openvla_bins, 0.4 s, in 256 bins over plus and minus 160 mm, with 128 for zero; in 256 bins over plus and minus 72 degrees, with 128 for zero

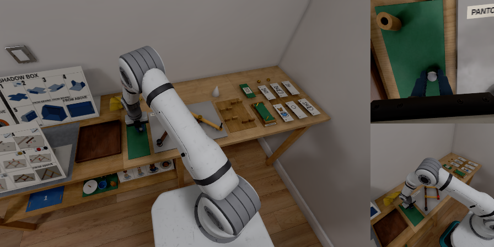R -253 34 947, 0 60 80, 97 -20 15, 21. Base. Head -14 53. Camera 803, 0 -60 -80

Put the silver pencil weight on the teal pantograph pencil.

129 107 101 128 128 128 36 128 128 128 128 128
